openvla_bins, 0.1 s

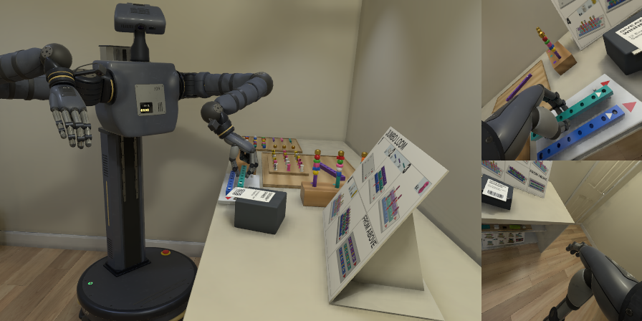R -404 -49 899, -4 96 26, 59 24 -78, 96, tips 15 -30 113, 21 123 113, 4 124 114, -13 124 110, -29 118 91. L 7 42 1193, -2 97 24, -100 -3 6, 14, tips 15 -32 124, 24 -60 125, 6 -61 125, -10 -43 56, -22 -42 51. Base. Camera 410, 4 -96 -26

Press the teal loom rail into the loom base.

128 128 128 128 128 128 255 128 128 128 128 128 128 128 128 128 128 128 128 128 128 128 128 129 128 128 128 128 0 128 128 128 128 128 128 128 128 128 128 128 128 128 128 128 128 128 128
